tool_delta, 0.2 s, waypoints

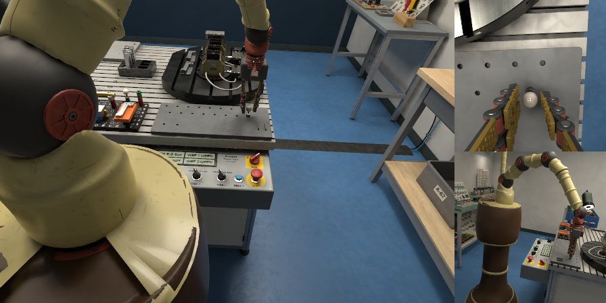R 109 542 856, 0 100 1, 100 0 -2, 30. Base. Camera 1505, 3 67 74, 100 -4 0

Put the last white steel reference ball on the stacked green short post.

R500499504 B500500500
